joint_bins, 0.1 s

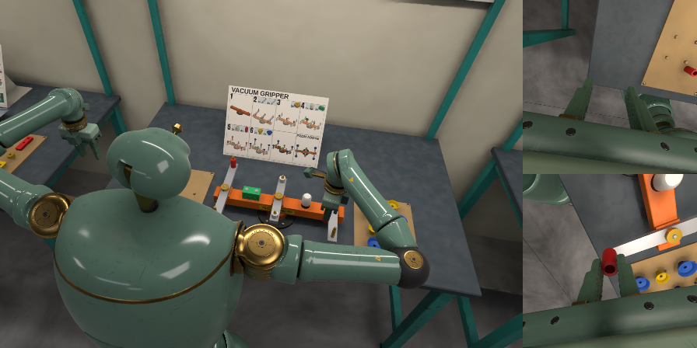R joints 106 91 -89 128 -125 120 95, 333 -403 205, 0 0 -100, 99 -15 0, 20. L joints 128 79 -109 115 142 -121 76, 390 402 243, 0 0 -100, -1 -100 0, 45. Torso joints 339. Base. Camera -317 -293 1019, 68 11 -72, 18 -98 3

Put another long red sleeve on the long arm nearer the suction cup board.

126 132 127 126 127 125 125 25 128 128 128 128 128 128 128 104 128 128 128 128
